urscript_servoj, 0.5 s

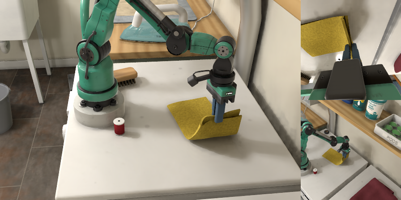R joints 27 20 128 -3 87 -38, 294 -161 939, 2 -6 -100, 18 -98 7, 5. Camera 59 -775 1428, 9 82 -57, 99 -11 1
servoj([0.4764, 0.3556, 2.2355, -0.0497, 1.5270, -0.6577])
rq_move(238)

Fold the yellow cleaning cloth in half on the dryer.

servoj([0.2375, 0.1173, 2.2319, -0.2111, 1.4723, -0.4103])
rq_move(240)
